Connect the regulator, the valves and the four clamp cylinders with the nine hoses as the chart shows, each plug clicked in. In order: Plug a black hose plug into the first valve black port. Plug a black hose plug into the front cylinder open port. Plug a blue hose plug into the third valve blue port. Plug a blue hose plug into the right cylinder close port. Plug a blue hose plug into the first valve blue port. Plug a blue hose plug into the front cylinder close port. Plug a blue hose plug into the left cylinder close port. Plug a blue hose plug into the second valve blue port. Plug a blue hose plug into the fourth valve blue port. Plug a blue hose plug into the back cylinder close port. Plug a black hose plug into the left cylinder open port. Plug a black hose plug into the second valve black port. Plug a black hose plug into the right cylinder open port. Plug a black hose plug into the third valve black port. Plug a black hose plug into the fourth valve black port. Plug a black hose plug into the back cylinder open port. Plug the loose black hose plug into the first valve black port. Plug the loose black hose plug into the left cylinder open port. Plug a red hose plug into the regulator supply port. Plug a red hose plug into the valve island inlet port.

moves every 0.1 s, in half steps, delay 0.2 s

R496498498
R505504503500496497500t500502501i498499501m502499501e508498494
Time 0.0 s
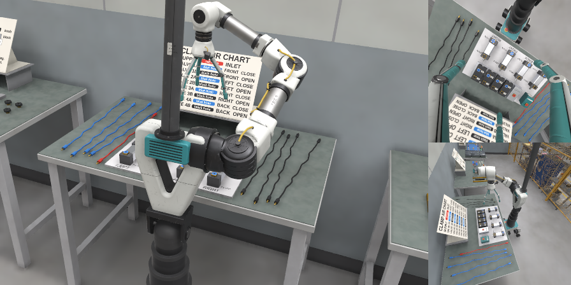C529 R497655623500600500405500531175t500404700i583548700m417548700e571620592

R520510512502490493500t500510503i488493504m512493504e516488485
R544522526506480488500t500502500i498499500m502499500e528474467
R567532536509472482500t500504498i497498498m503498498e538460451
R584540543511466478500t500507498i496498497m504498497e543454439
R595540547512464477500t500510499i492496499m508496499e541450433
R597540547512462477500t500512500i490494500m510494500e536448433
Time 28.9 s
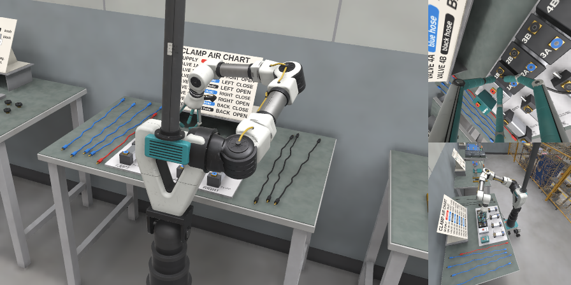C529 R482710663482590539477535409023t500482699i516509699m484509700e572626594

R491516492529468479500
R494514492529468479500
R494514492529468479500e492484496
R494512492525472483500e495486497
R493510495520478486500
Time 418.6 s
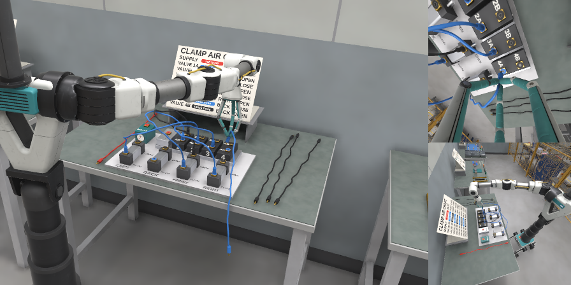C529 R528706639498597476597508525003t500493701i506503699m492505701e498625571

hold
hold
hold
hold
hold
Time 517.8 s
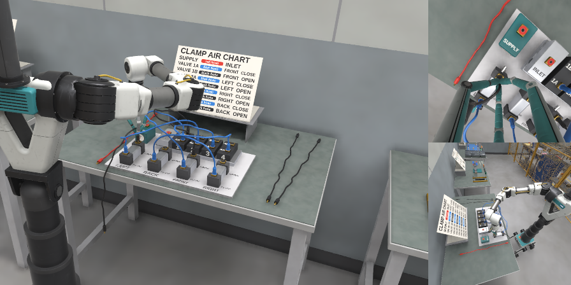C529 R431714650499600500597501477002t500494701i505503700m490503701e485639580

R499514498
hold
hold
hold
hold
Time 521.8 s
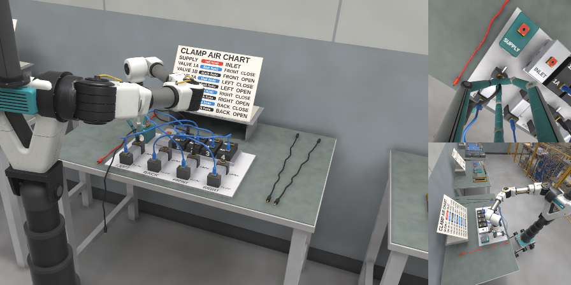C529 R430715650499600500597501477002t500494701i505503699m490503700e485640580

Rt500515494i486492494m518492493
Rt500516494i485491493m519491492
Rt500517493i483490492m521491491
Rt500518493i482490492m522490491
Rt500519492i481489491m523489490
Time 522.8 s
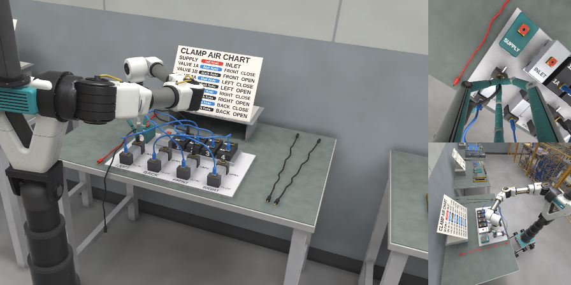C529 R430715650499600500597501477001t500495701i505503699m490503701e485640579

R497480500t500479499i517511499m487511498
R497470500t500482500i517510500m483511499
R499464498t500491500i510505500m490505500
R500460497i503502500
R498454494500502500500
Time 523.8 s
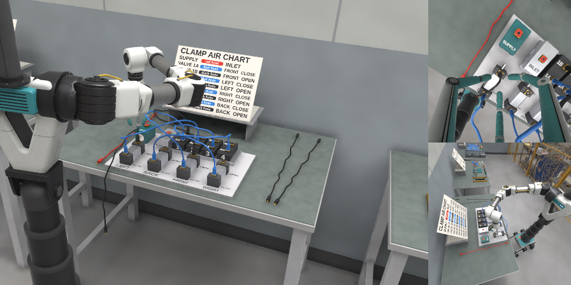C529 R430705649499600500597501475046t500471699i525515699m474515699e487635580

R493492495
hold
hold
hold
R487488487500514503500t500502500i498498500m503498500
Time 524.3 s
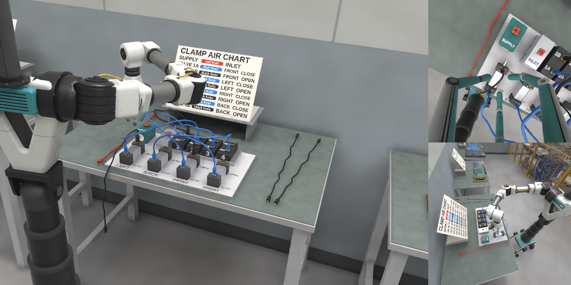C529 R428699647500600500594500466046t500471699i525515699m474515699e487633580

R478480476500530503500t500506499i492495498m508495498
R471472467500542503500t500501500i498499500m502499500
R467470465498546501500i502501501m498501501
R467468465498548501500t500497501
R465468466498548501500
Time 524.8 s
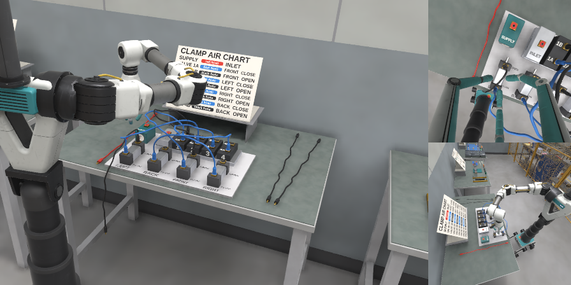C529 R425696644498600500587501451037t500474699i521512699m479512699e487633580

R465468466500548503500
R465470464500548503500
R464472462500548503500
R466472461498548501500
R465470464498548501500
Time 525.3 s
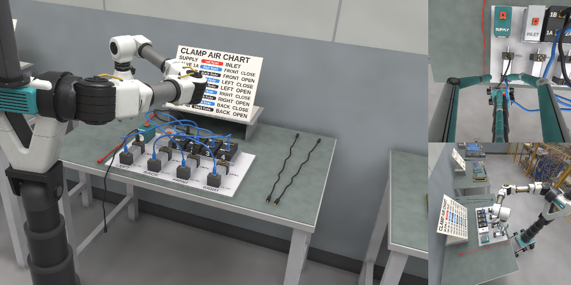C529 R419691638497600500568502427042t500472700i524514700m476514700e487633580

R465470464498546501500
R467474462500546503500
R469482461500546503500t500501500i499500500m501500500
R472496456501548504500
R474508449501548504500
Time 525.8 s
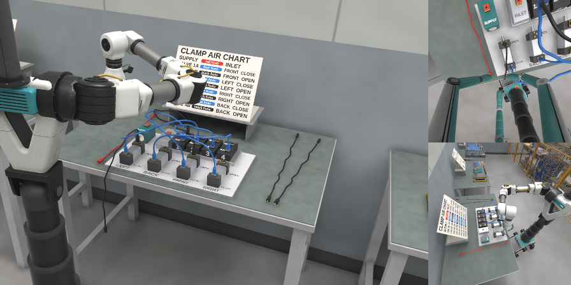C529 R413685631496600501540503408042t500472700i524514700m476514700e487632581

R476520445504548505500
R479528442504548505500t500501500
R479534440505546503500
R480536437504546505500
R478536438504546505500
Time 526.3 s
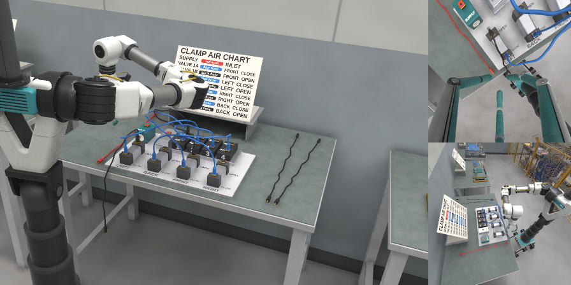C529 R407688620494600506503506400040t500473700i523514700m477514700e489636578

R479536440504548505500i499499500
R479536440505548503500
R478536438505548503500
R477536436505546503500
R477536436505546506500t500501500m501499500
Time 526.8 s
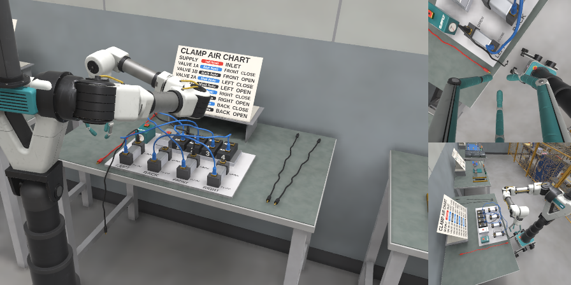C529 R403696608493599511470509405039t500474700i522513700m477514700e491642574

R478536438505546506500
R478538438504548505500
R478540441505548503500
R476544442505546503500
R479548445505544503500e484542487
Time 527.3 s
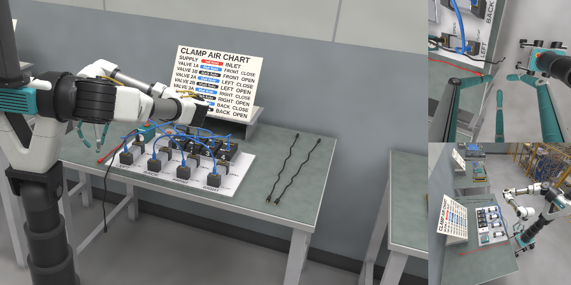C529 R400704596495598517440511421038t500475700i522513700m478513700e489650572

R481554451505542503500e488526492
R485570463505538503500e493526488
R488590476504532502500e497536477
R494610489504528502500e499550464
R497622497504524499500e500556456
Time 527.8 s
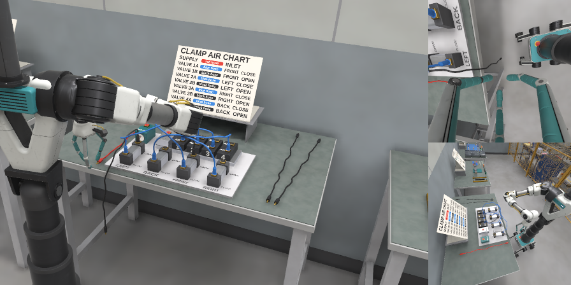C529 R396716587498597522419512443038t500475700i522513700m478513700e485658571

R498628501504522499500e499556454
R498628501504520499500e495554455
R497628503506520501500e492552458
R495626504506520501500t500501500i499499500m501499500e487552462
R493626503506520501500m501500500e481552464
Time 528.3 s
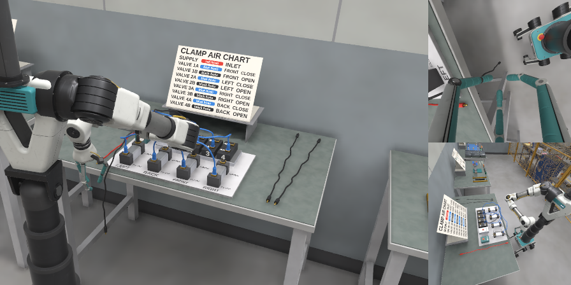C529 R396741587502597525410513458038t500475700i522513700m478513700e483669563

R491626502504520499500e474552465
R490628500504520499500e470552465
R493628501506520501500e467550465
R494620505506518501500e468544470
R497610513506516501500e470536475
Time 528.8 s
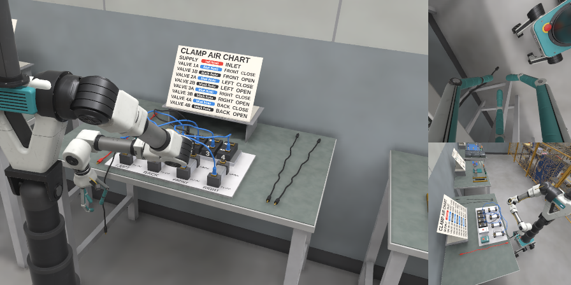C529 R395768588507596527405515472036t500476699i521512699m479513700e478680556

R502594524
R506580533503506500500
R511568540
R514558540
R513548536
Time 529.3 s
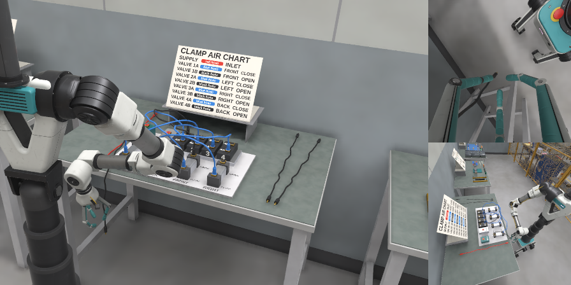C529 R396789592509595529403515481036t500476699i521512699m479513700e471688552

R510536528
R504520517
R502508509
hold
hold
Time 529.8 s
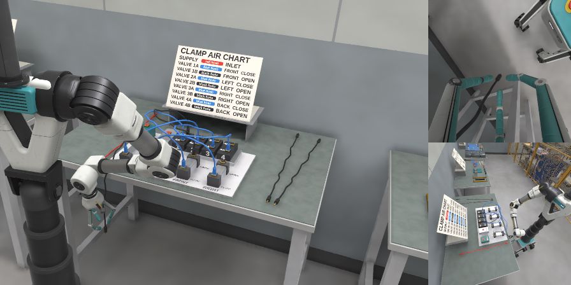C529 R398798598509595529403515481036t500476699i521512699m479513700e468689552

hold
R499498498
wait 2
R498504501m500499500
R498512504i499500500m501499500
R497522513t500505499i494497498m506496498
R499530518t500502500i498499500m502499500
R499534521t500503499i496498499m504498499
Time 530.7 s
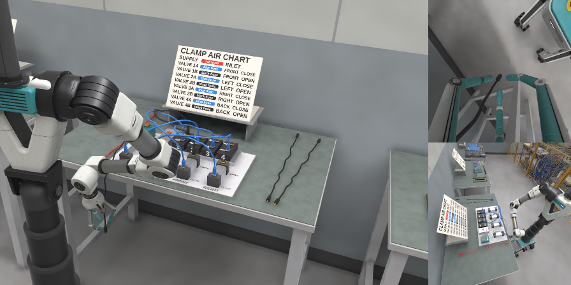C529 R398798599509595529403515481036t500476699i521512699m479512700e468690552

R501534520t500508498i490494497m510494497
R498526517t500501500i499500500m501500500e482502509
R500520513t500506499i494496498m507496498
R499512508t500498502i504502503m496502503
R497508505t500502500i497498500m503498500
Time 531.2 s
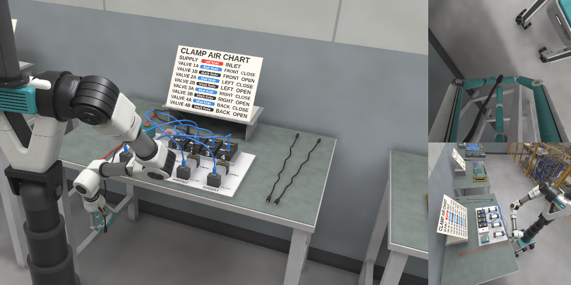C529 R398805603509595529403515481016t500484698i512507697m488507697e464691553

R496504501t500497501i504502502m495503502
hold
hold
Ri500501500m501500500
Rt500504499i494497498m506496498
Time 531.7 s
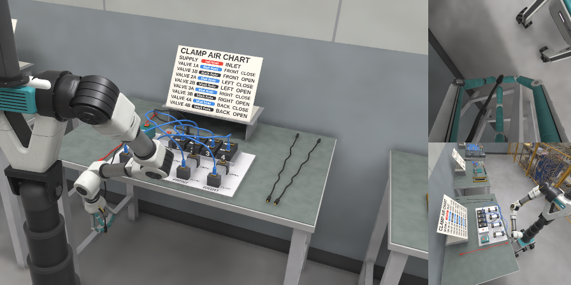C529 R398807604509595529403515481019t500483699i513508699m486508699e463691554

Rt500501500i498499500m502499500
Rt500504501i497498501m503498501
R497498500t500503501i498499501m502499501
Rt500504500i496498500m504498500
Rt500506500i496497500m505497500
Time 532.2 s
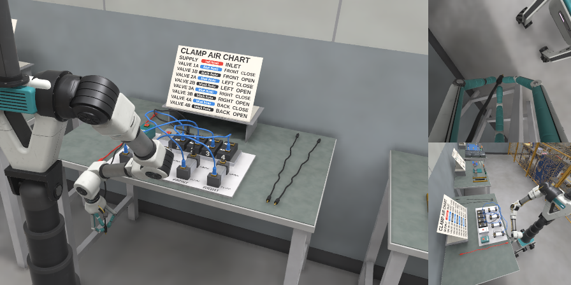C529 R398807604509595529403515481016t500484699i512507699m488507699e463691554

Ri496497500
Rt500505498i493496497m507496497
Rt500515493i479488490m520488490
Rt500525487i468481481m532481481
Rt500528488i468481482m533480481
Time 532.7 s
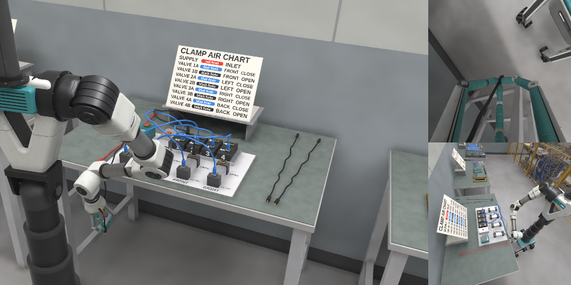C529 R398807604509595529403515481009t500489701i509506700m491506701e462691554

Rt500528488i468481482m534480481
Rt500522491i474484487m526484486
Rt500517494i481488491m519487491
Rt500512497i487492495m512491495
Rt500506499i494496498m505495498
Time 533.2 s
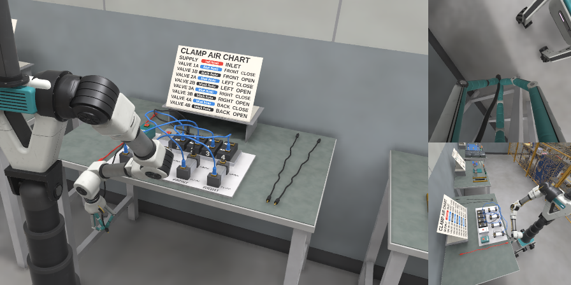C529 R398807604509595529403515481001t500491698i505504698m496504698e462691554

hold
hold
hold
hold
R500498500
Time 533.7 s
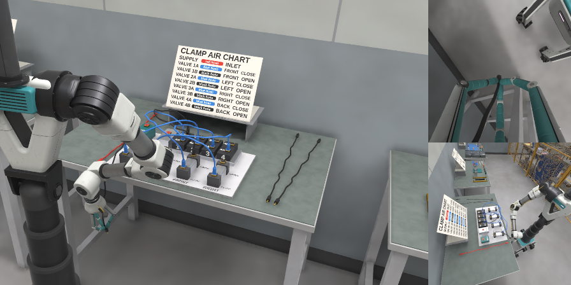C529 R398807604509595529403515481003t500490700i505504698m495505699e462691554

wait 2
R499486496
R497470490
R494448479
R490432472
R489420470
R489414473e532478508
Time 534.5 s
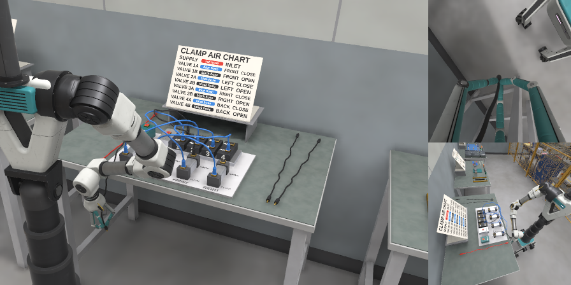C529 R398804603509595529403515481003t500490700i505504698m495505699e465690554

R491408476497500500500e534474514
R493402482e534470516
R495390484496498501500e535468518
R494382487494498502500e535464518
R496374485494498502500e536460519
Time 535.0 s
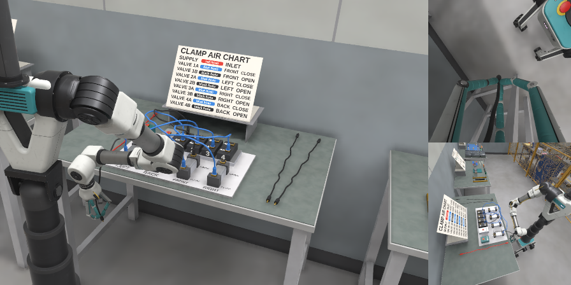C529 R396784598508596528403514480003t500490700i505504698m495505699e471686555

R500372487494498502500e534458519
R503370487494498502500e533456522
R507368489494498502500e532454523
R508368491494498502500e530454525
R508370491494498502500e527454524
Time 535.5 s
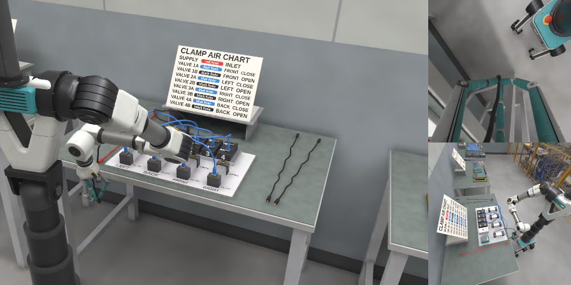C529 R396759595506597525403511478003t500490700i505504698m495505699e478678559

R507372489494496502500e521454526
R504374489494494502500e515452529
R505374493494492499500
R509372498494488499500
R513370503494486499500
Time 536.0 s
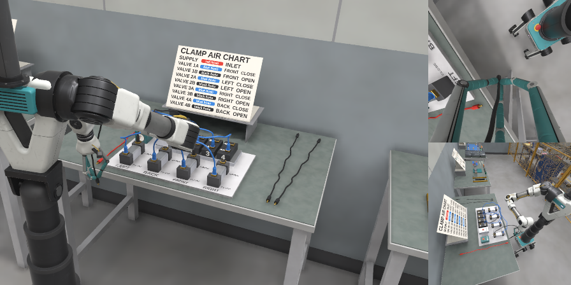C529 R398732593503598521403508475003t500490700i505504698m495505699e483669564

R515368506494484499500e518428535
R517366505496482498500e522398544
R515364503495482497500e527364550
R514366499495480497500e532344543
R516370497493482498500e534344526
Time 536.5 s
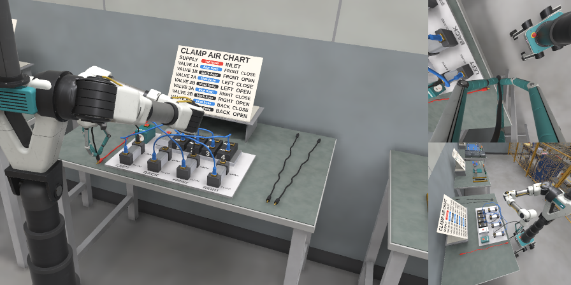C529 R401706594501598519407507465003t500490700i505504698m495505699e486656572

R520372496494480499500e535360508
R527374499493480498500e538370493
R534382504495474497500e544386478
R544394510495468497500e545410464
R553408514493464495500
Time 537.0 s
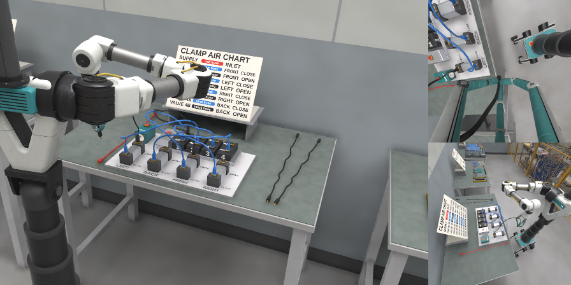C529 R405682593500599516412507453003t500490700i505504698m495505699e491626578

R561418518495460494500
R562424519495456494500e547450447
R563430521497454493500e546450445
R563434521497454493500e541454446
R565438520497456493500e537462447
